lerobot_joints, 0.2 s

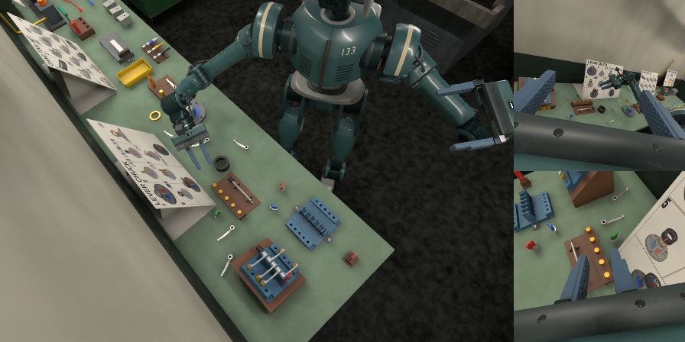R joints 32 50 -7 103 -98 79 -26, 529 -286 177, 52 56 -64, 75 -66 2, 28. L joints 59 55 9 98 -61 84 -4, 413 305 501, 44 -90 -7, -87 -44 22, 110. Torso joints 435. Base. Camera 888 92 1062, -39 -21 -90, -33 94 -7
{"right_j1.pos": 32.1, "right_j2.pos": 49.9, "right_j3.pos": -6.9, "right_j4.pos": 103.4, "right_j5.pos": -98.5, "right_j6.pos": 79.0, "right_j7.pos": -26.1, "right_grip.pos": 25, "left_j1.pos": 59.0, "left_j2.pos": 54.5, "left_j3.pos": 8.8, "left_j4.pos": 98.1, "left_j5.pos": -61.2, "left_j6.pos": 84.1, "left_j7.pos": -3.8, "left_grip.pos": 100, "t1.pos": 434.7, "forward.pos": 0.0, "left.pos": 0.0, "turn_left.pos": 0.0}

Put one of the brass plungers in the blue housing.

{"right_j1.pos": 30.1, "right_j2.pos": 48.6, "right_j3.pos": -8.1, "right_j4.pos": 103.2, "right_j5.pos": -100.3, "right_j6.pos": 76.5, "right_j7.pos": -27.1, "right_grip.pos": 25, "left_j1.pos": 59.1, "left_j2.pos": 54.5, "left_j3.pos": 8.8, "left_j4.pos": 98.1, "left_j5.pos": -61.2, "left_j6.pos": 84.1, "left_j7.pos": -3.8, "left_grip.pos": 100, "t1.pos": 434.7, "forward.pos": -0.2, "left.pos": 0.1, "turn_left.pos": 0.0}
